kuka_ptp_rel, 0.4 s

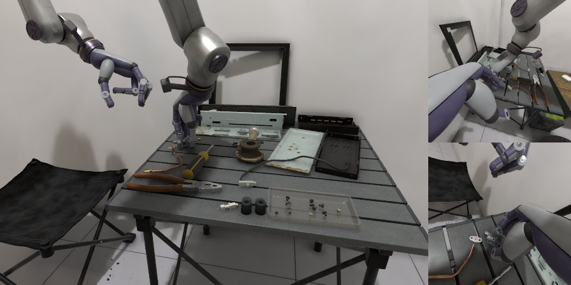R joints -12 98 43 18 27 -73, 597 44 20, -3 -7 -100, 37 93 -7, 41, tips 17 24 137, 25 82 138, 6 82 138, -11 28 70. L joints 24 67 106 -93 -33 52, 500 154 125, -30 -54 -78, -88 48 0, 56, tips 16 -16 137, 26 -88 138, 5 -88 138, -11 -31 88. Camera 145 -487 320, 66 63 -40, 69 -72 -1

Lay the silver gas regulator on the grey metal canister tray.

R: PTP_REL {A1 -0.28, A2 -1.59, A3 2.11, A4 0.20, A5 -0.55, A6 0.02}
R: GRIP(26.3)
R: SET_thumb({thumb_x -0.9, thumb_y -0.7, thumb_z 1.0})
R: SET_middle({middle_x 0.0, middle_y 1.7, middle_z -0.1})
L: GRIP(56.1)
